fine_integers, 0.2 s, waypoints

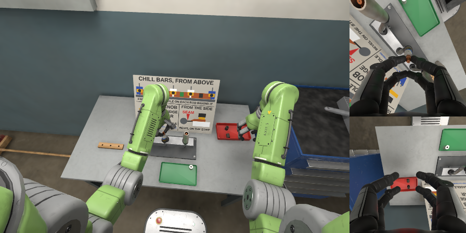R 464 -283 1042, 0 0 -100, -1 100 0, 35, tips 18 -26 146, 18 26 146, -18 26 146, -18 -25 146. L 489 107 980, 0 0 -100, -79 61 0, 7, tips 19 12 145, 18 -11 144, -18 -5 142, -18 4 142. Base. Head 5 55. Camera 105 6 1659, 57 5 -82, 9 -100 0
46386,-28293,104178,-121,31408,39,3549,1826,-2550,14601,1842,2598,14618,-1842,2576,14647,-1842,-2510,14621,48916,10671,97994,-13819,28187,26,682,1859,1219,14505,1842,-1063,14431,-1842,-513,14228,-1842,412,14181,0,0,0,858,9589

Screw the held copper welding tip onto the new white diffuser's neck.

46372,-28310,104173,-122,31407,24,3564,1826,-2558,14599,1842,2584,14585,-1842,2592,14643,-1842,-2528,14620,49155,10365,98123,-11440,29242,30,0,1842,-1856,12532,1842,2918,11544,-1842,2865,11642,-1842,-2865,11698,15,-2,1,869,9589
